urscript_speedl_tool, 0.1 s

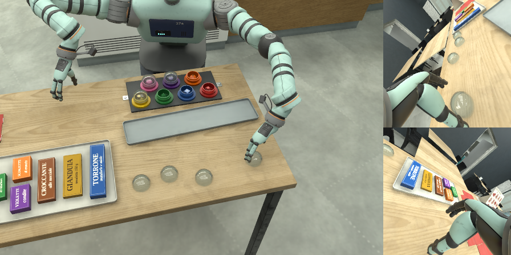R -398 890 922, 0 100 0, -43 0 -90, 72, tips 13 -3 105, 18 81 105, 3 81 105. L 247 966 739, 0 100 0, 65 0 76, 81, tips 13 11 103, 18 -86 105, 4 -87 105. Base. Camera 1822, 3 76 65, 100 -3 0

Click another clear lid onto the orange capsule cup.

speedl(in_tool([0.000, 0.000, 0.000, 0.00, 0.00, 0.00]), a=5) # right
rq_move(27) # right
set_thumb([0.000, 0.000, 0.000]) # right
set_index([0.000, 0.000, 0.000]) # right
set_middle([0.000, 0.000, 0.000]) # right
speedl(in_tool([0.000, 0.000, 0.000, 0.00, 0.00, 0.00]), a=5) # left
rq_move(0) # left
set_thumb([0.000, 0.000, 0.000]) # left
set_index([0.000, 0.000, 0.000]) # left
set_middle([0.000, 0.000, 0.000]) # left
set_base([0.000, 0.000, 0.00])
